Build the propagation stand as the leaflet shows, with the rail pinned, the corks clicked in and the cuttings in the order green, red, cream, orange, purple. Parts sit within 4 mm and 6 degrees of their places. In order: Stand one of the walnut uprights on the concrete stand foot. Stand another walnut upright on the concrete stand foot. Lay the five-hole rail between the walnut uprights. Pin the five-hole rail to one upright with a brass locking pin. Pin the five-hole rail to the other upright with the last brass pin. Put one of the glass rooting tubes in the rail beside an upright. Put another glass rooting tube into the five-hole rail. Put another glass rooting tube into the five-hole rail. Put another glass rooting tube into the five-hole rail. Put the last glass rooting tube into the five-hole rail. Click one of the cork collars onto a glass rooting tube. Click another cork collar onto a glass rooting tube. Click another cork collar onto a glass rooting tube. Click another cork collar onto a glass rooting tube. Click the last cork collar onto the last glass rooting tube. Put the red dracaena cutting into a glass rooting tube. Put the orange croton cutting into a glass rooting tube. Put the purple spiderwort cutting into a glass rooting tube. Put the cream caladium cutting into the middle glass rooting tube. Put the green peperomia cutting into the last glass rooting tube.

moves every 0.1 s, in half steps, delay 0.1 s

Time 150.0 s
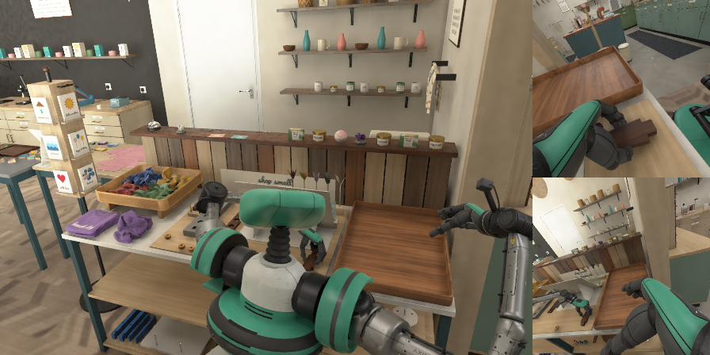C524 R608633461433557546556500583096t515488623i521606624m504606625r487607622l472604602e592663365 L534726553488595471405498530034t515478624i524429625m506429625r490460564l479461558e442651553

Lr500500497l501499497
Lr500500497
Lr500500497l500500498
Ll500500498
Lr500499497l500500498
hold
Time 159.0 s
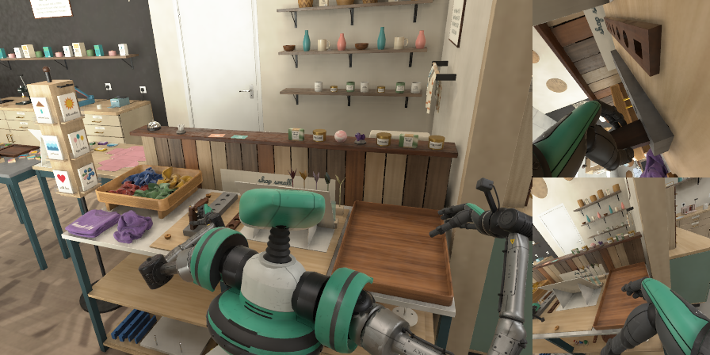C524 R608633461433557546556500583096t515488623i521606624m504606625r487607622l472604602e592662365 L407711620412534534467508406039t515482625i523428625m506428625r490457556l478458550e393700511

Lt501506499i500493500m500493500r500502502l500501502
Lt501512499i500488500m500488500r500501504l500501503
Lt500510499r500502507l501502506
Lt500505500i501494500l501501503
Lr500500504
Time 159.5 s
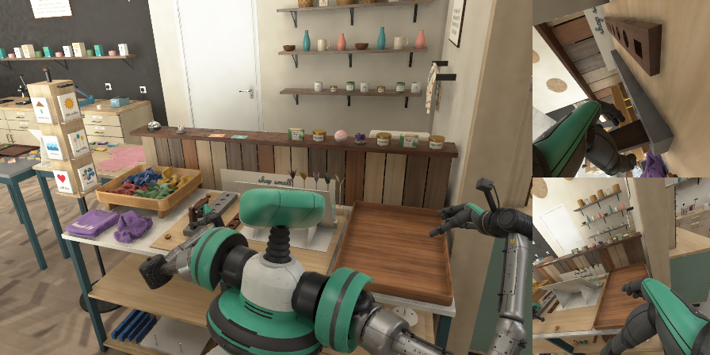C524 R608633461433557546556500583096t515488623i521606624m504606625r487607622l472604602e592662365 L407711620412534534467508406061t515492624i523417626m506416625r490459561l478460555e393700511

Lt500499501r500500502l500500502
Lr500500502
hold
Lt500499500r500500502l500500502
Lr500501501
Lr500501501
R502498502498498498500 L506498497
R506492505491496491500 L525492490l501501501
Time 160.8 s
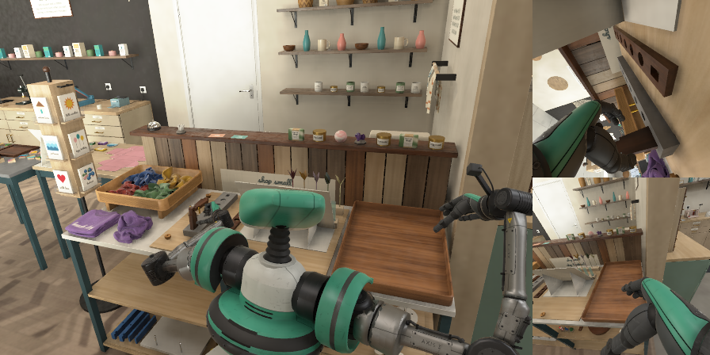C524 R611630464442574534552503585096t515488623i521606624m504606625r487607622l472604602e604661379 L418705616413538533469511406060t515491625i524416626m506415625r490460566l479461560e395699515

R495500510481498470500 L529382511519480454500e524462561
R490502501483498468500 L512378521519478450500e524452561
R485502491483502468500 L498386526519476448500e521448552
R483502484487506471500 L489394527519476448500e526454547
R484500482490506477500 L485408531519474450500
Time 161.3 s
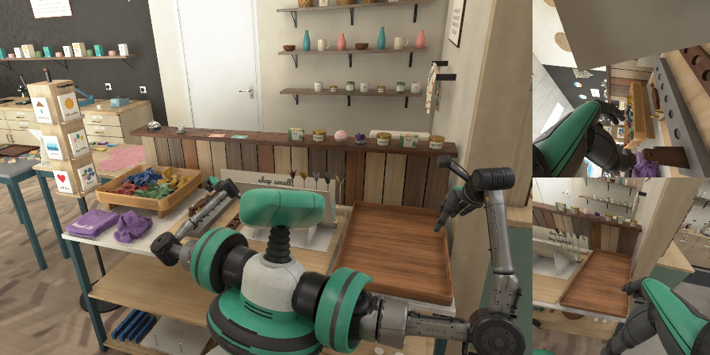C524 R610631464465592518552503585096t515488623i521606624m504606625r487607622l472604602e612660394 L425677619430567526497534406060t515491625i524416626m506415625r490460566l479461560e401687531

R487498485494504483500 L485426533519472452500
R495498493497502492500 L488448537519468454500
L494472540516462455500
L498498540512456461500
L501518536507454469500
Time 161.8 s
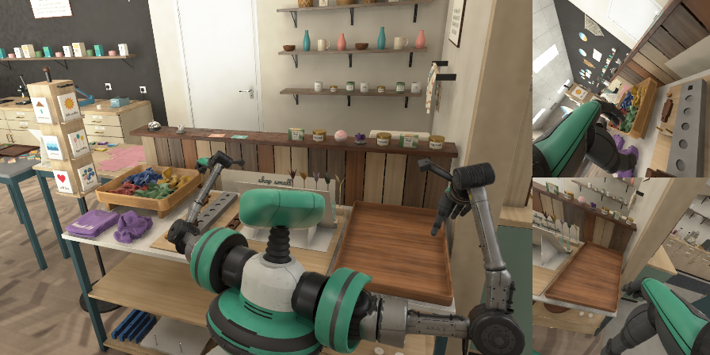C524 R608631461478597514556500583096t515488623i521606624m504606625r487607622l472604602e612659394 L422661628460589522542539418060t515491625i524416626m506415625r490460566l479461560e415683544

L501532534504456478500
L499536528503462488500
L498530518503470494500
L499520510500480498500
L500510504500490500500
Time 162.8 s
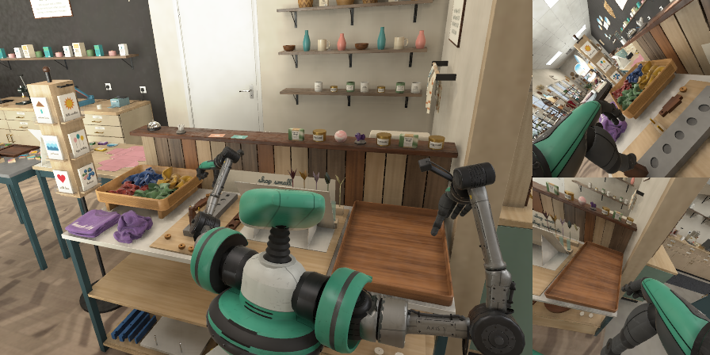C524 R608631461478597514556500583096t515488623i521606624m504606625r487607622l472604602e612659394 L423670636471595511578530446060t515491625i524416626m506415625r490460566l479461560e432680552

R500498498 L502496500
R498484496e502490504 L500480498502500498500e518492500
R496466496502500498500e500472504 L498464496e530480497
R496458498e494460495 L498458496e535468493
R500468500e494464495 L500470498e535470493
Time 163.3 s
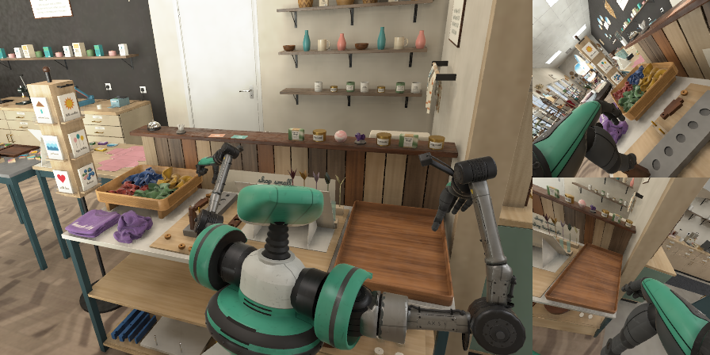C524 R608625461479597515556499583096t515488623i521606624m504606625r487607622l472604602e612654395 L423663636472595512579530446060t515491625i524416626m506415625r490460566l479461560e437676551

R504484504498500502500e498480500 L502486502498500502500e533484495
L504504504e524500498
R504504504 Le512506501
hold
hold
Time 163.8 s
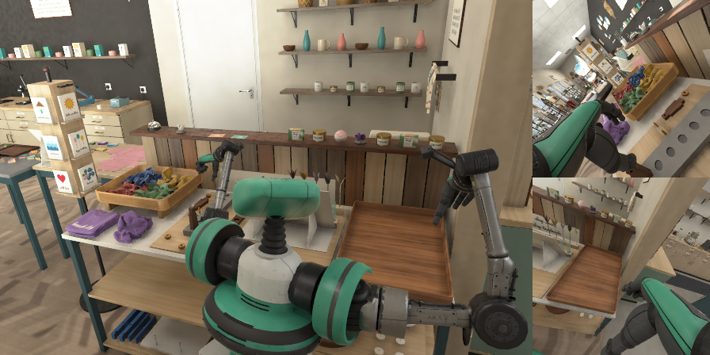C524 R609624462478597514556501583096t515488623i521606624m504606625r487607622l472604602e611651395 L423663637471595510578530446060t515491625i524416626m506415625r490460566l479461560e443675550

hold
B499502499
B498507497
B497514495
B495522492
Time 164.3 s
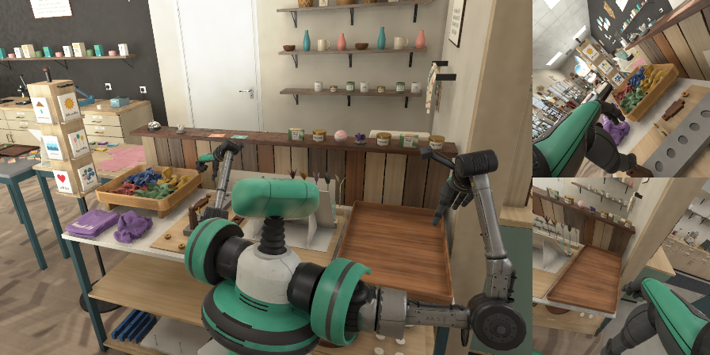C524 R607624461478596515556500583096t515488623i521606624m504606625r487607622l472604602e610651395 L423662637471595511578530445060t515491625i524416626m506415625r490460566l479461560e442675551

B493530489
B491536487
B490541485
B490546482
B489550481
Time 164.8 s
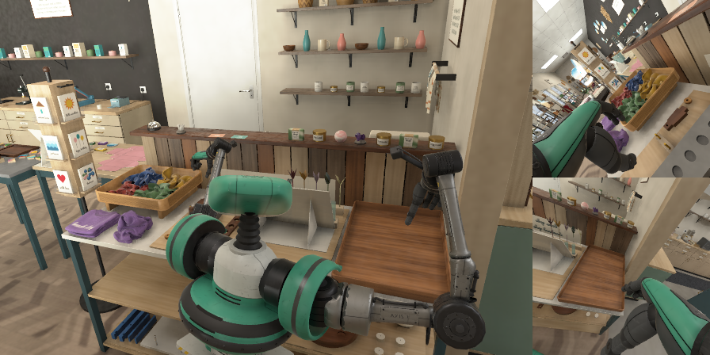C524 R588623463479596516561500579096t515488623i521606624m504606625r487607622l472604602e586651396 L413662649472595513575530441060t515491625i524416626m506415625r490460566l479461560e427675562

B488552480
B488554480
B488554480
B487553480
B488551481
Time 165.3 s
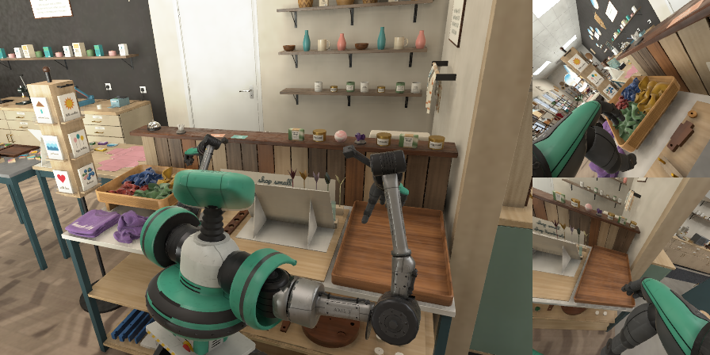C524 R564623466480597517566500575096t515488623i521606624m504606625r487607622l472604602e562651399 L403662664473595514571530436060t515491625i524416626m506415625r490460566l479461560e413675574

B489547482
B490543484
B491538486
B493532488
B494525490
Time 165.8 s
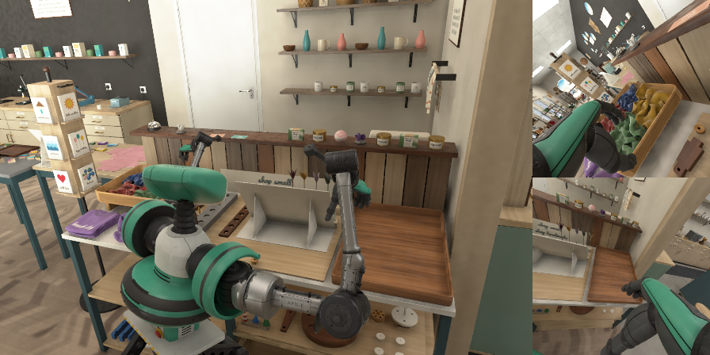C524 R542623471482597518571500571096t515488623i521606624m504606625r487607622l472604602e532651405 L394663679474595516566530431060t515491625i524416626m506415625r490460566l479461560e397675590

B496517493
B498509497
hold
hold
hold
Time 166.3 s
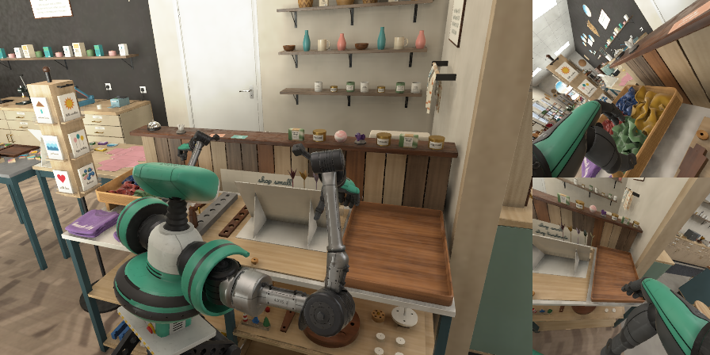C524 R538623472482597519572500570096t515488623i521606624m504606625r487607622l472604602e527651406 L393662682474595517565530431060t515491625i524416626m506415625r490460566l479461560e394675593

hold
hold
Le490496501
Le472490505
Le458482507
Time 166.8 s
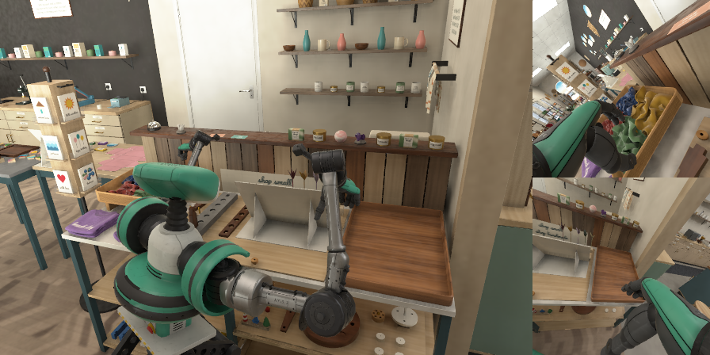C524 R538623472482596519572500570096t515488623i521606624m504606625r487607622l472604602e527651406 L393662682474595517565530431060t515491625i524416626m506415625r490460566l479461560e391674594

Le456478505
L498498500e458474505
Le462474502
Le466472502
Le468470500
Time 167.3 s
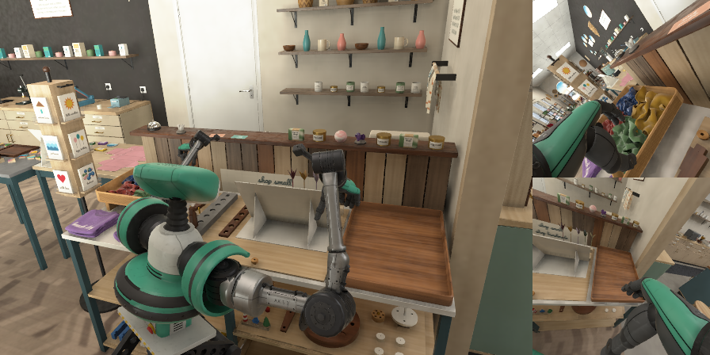C524 R538623472482596519572500570096t515488623i521606624m504606625r487607622l472604602e527651406 L393662682473595517565530431060t515491625i524416626m506415625r490460566l479461560e381667595

Le470470499
Le474470499
Le478472499
Le480470498
Le484474498
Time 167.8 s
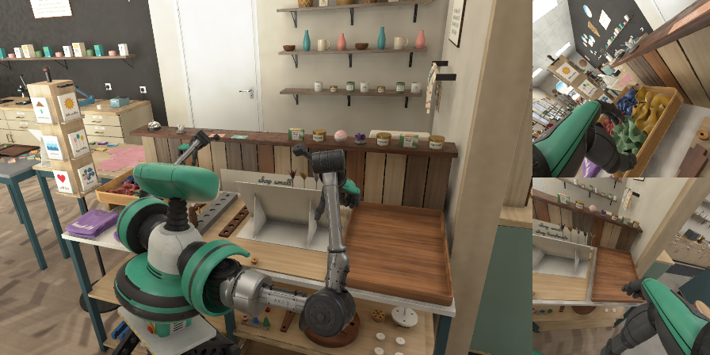C524 R538623472482597519572500570096t515488623i521606624m504606625r487607622l472604602e527651406 L393662682473595517565530431060t515491625i524416626m506415625r490460566l479461560e374659594

hold
hold
L502502502
L511518507505494493500
L524536515511488487500
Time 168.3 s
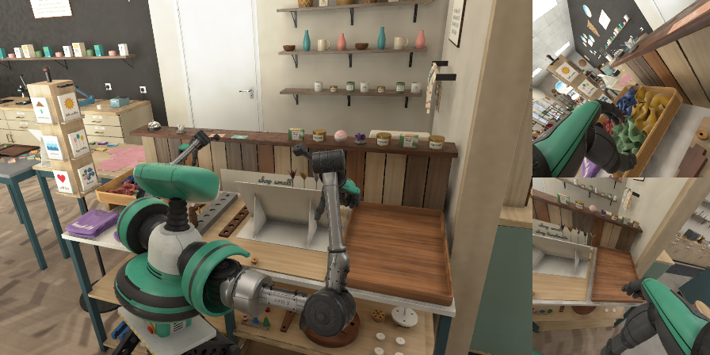C524 R538623472482596519572500570096t515488623i521606624m504606625r487607622l472604602e527651406 L394663682474595517566530431060t515491625i524416626m506415625r490460566l479461560e373657594

L534562518516482482500
L540584518518480480500
L533596508517478476500
L524600497515478474500
L507600491511480473500e475534491
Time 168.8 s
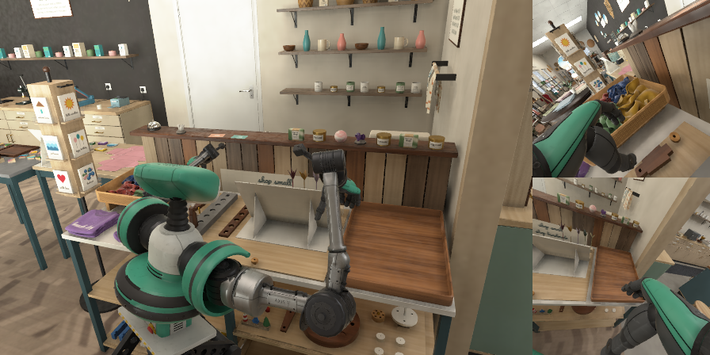C524 R538623472481596519572500570096t515488623i521606624m504606625r487607622l472604602e527651406 L403684686489595528582525449060t515491625i524416626m506415625r490460566l479461560e377665595

L495602491509482471500e467530490
L480598498503482470500e468526487
L469592508495484470500
L472574517491490477500
L482556522492494485500
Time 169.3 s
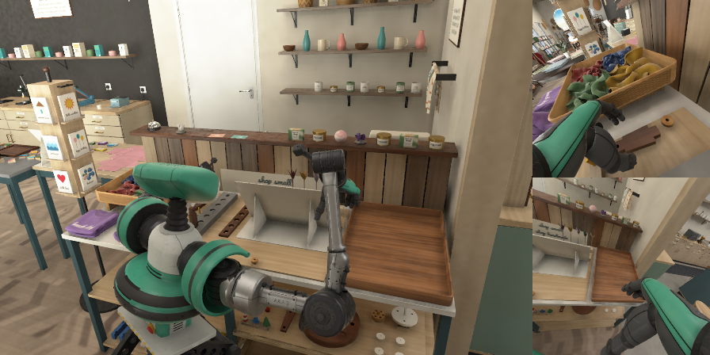C524 R538623472482596519572500570096t515488623i521606624m504606625r487607622l472604602e527651406 L400711686509595530593503464060t515491625i524416626m506415625r490460566l479461560e371673592

L491530513
hold
hold
hold
hold
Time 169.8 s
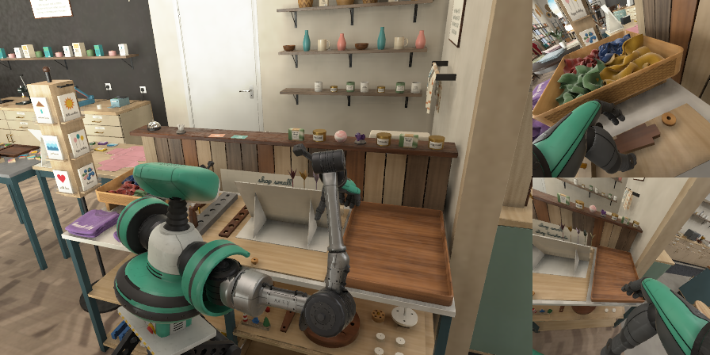C524 R538623472482596519572500570096t515488623i521606624m504606625r487607622l472604602e527651406 L398716688513595528594497466060t515491625i524416626m506415625r490460566l479461560e373675592

hold
L498516500
L498532500
L498534500
L498526502
L500524500
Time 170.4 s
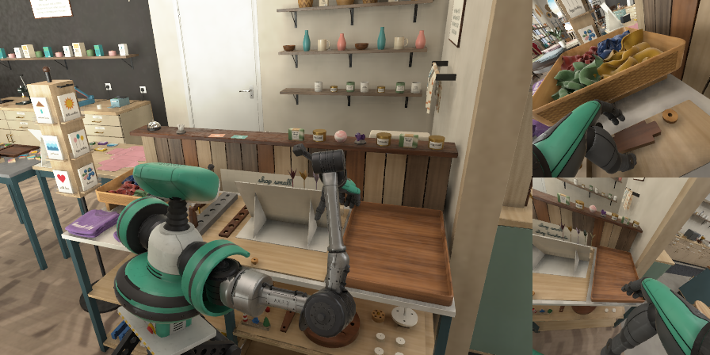C524 R538623472482597519572500570096t515488623i521606624m504606625r487607622l472604602e527651406 L398722688513595528594497466060t515491625i524416626m506415625r490460566l479461560e373677592

L500522500
L500512500
hold
hold
Lt500498500i500502500m500503500
Lt500496500i500504500m500505500
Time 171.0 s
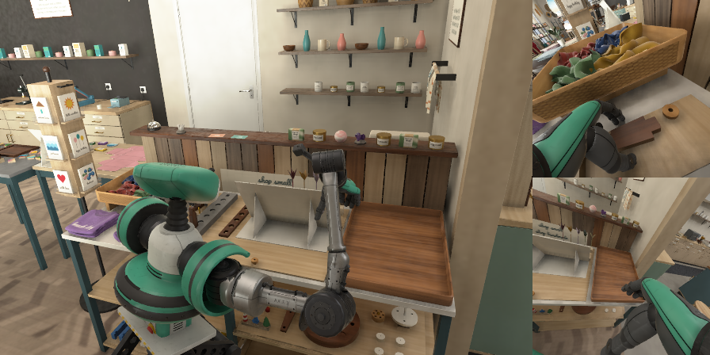C524 R538623472482596519572500570096t515488623i521606624m504606625r487607622l472604602e527651406 L398726688513595528594497466060t515491625i524416626m506416625r490460566l479461560e374678591

Lt500496500i500504500
Lt500496500i500505500m500505500
Lt500496500i500505500m500505500
Lt499496500i500505500
Lt499496500i500506500m500505500
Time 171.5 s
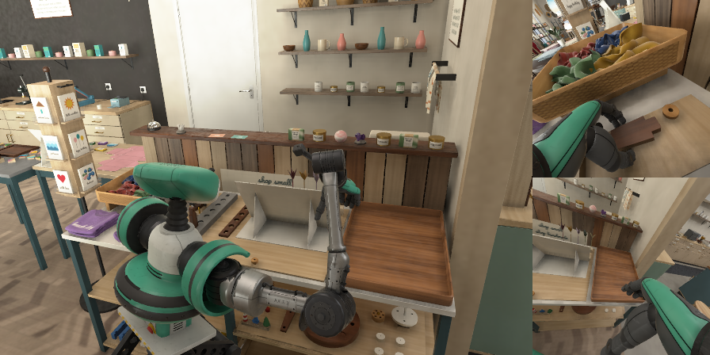C524 R538623472482597519572500570096t515488623i521606624m504606625r487607622l472604602e527651406 L398726688513595528594497466047t515485625i524424626m506423625r490460566l479461560e374678591

L500500500t500496500i500506500m500499500
Lt500496500i500506500m500499500
Lt500496500i500506500
Lt500495500i500503500
Lt501492499i499505499m500504500
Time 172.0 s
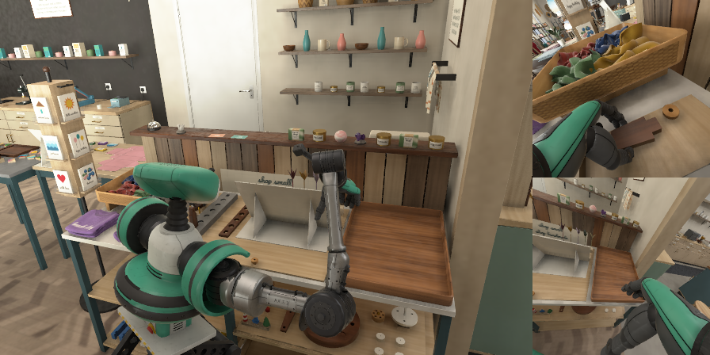C524 R538623472482596519572500570096t515488623i521606624m504606625r487607622l472604602e527651406 L398726688513595528594497466040t515481625i524430626m506422625r490460566l479461560e374678592

Lt502476494i498512497m500512497r500500498l500500498
Lt504463486i498520493m499519494r500500497
Lt505461484i497523492m499520493l501500497
Lt506462484i496528490m499521492r500500497l501499497
Lt507464485i496529490r500500497
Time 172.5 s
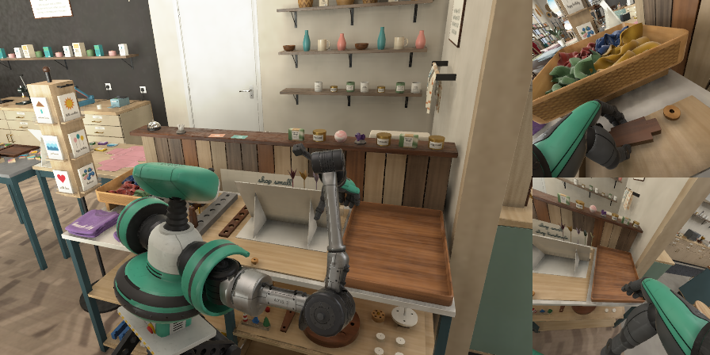C524 R538623472482597519572500570096t515488623i521606624m504606625r487607622l472604602e527651406 L397726689512595528594498466033t513474623i523428626m506425625r490460563l479461557e373678591

Lr500500497l501500498
Lr500500497l500500498
L504496498
L504480498t508463484r500499497l500500498
L506460497
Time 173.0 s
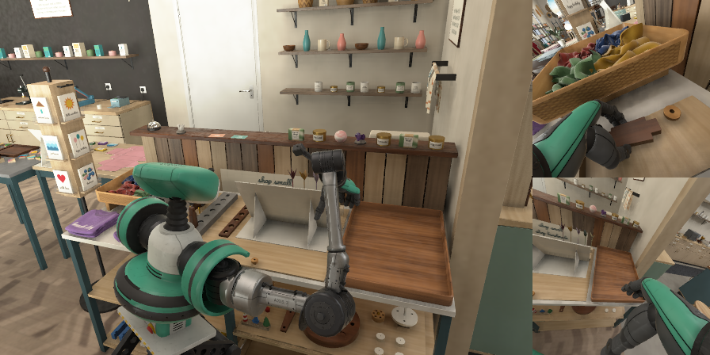C524 R538623472482597519572500570096t515488623i521606624m504606625r487607622l472604602e527651406 L398725689513595528594497466032t514475624i524429626m506427625r490460559l479460553e373677592

L511442489495498509500m499518494l500499498
L514432478488498517500
L499422476484502522500r499499499
L475414479487508524500
L458412485489512523500
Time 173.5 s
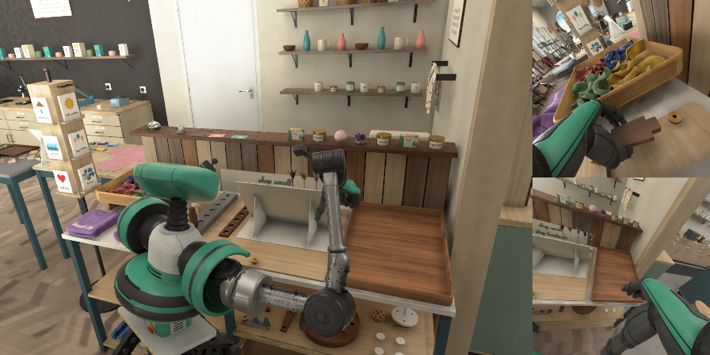C524 R538623472481597519572500570096t515488623i521606624m504606625r487607622l472604602e527651406 L397705684498598519593508463032t516476624i524429626m506428625r490459557l478459552e375671593

L449416494489514523500t505461483m500516494r500499499l500499499e478464502
L448422504489516523500e484464502
L453430511491518523500
L465448514492518519500
L479470512496514515500
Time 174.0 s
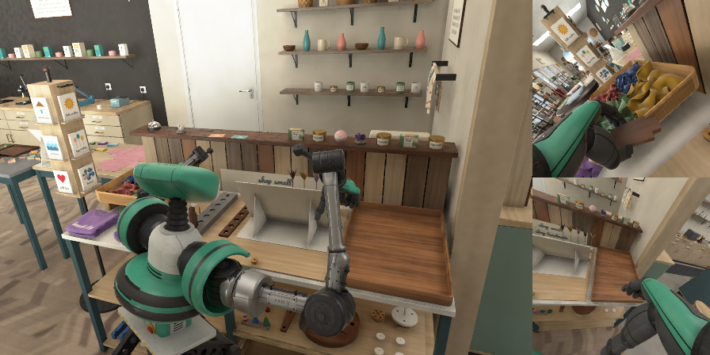C524 R538623472482596519572500570096t515488623i521606624m504606625r487607622l472604602e527651406 L383686684480597511583522448032t516476624i524429626m506428624r490458556l478458551e371663594

L491486509499508508500
hold
hold
hold
B500501499
B497504492
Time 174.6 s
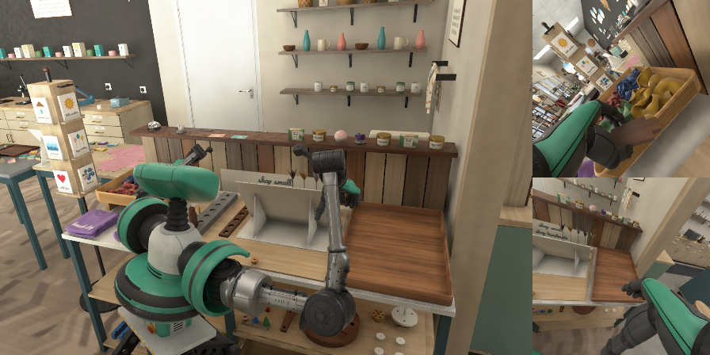C524 R538623472482597519572500570096t515488623i521606624m504606625r487607622l472604602e527651406 L382684686477597511580525445032t516476624i524429626m506428624r490458556l478458551e371663594

B493509480
B488515466
B484522453
L496498499500500500500 B480527443
L496500501 B478531435
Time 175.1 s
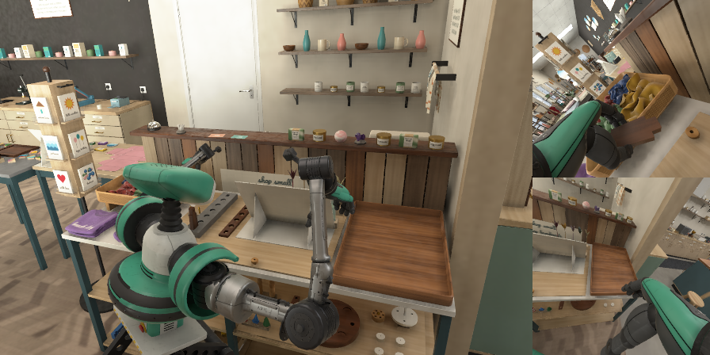C524 R528624458484596521580500561096t515488623i521606624m504606625r487607622l472604602e505651393 L399684689479597514573525436032t516476624i524429626m506428624r490458556l478458551e378663601

B477533429
B477534427
B476534428
B477532432
B480528440
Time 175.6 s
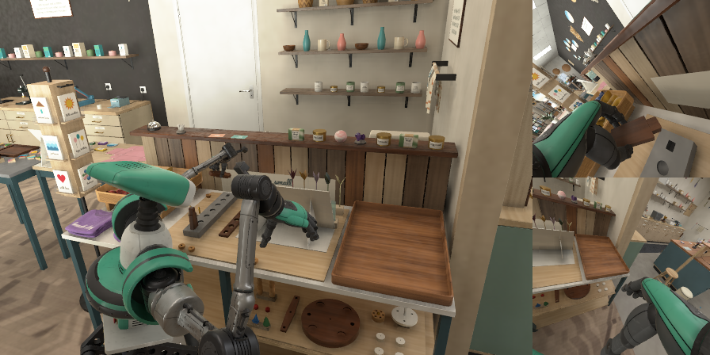C524 R499623435490596524593500537096t515488623i521606624m504606625r487607622l472604602e460651377 L436684691483597519553525419032t516476624i524429626m506428624r490458556l478458551e392663611

B483524450
B487518462
B492511475
hold
Lt504461483m499515495r500499500
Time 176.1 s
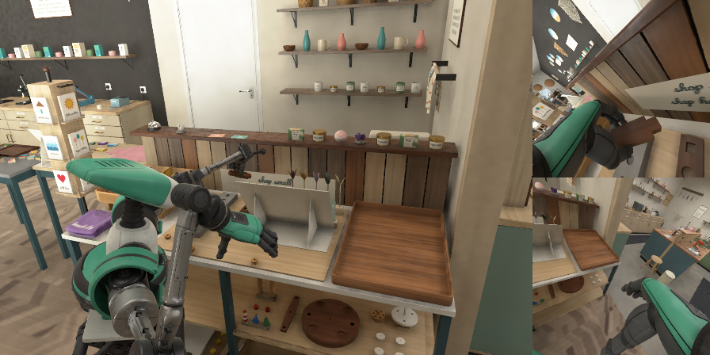C524 R480623425494597525597500523096t515488623i521606624m504606625r487607622l472604602e438651374 L456684689486597521541525412032t516476624i524429626m506428624r490458556l478458551e400663615

hold
hold
hold
L492500503500504507500
L488500504503508518500
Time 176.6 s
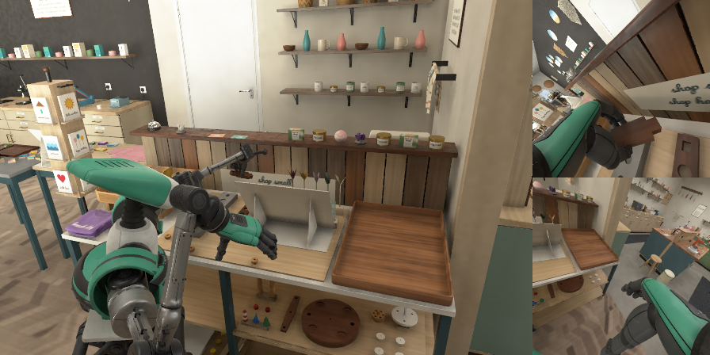C524 R481623425494597525597500523096t515488623i521606624m504606625r487607622l472604602e438651374 L456684688486597521541525412032t515476624i524429626m506428625r490457556l478458551e400663615

L482502506504512525500
L474506509503514530500
L468508514504514532500
L466510515504516532500
L465508514504516532500
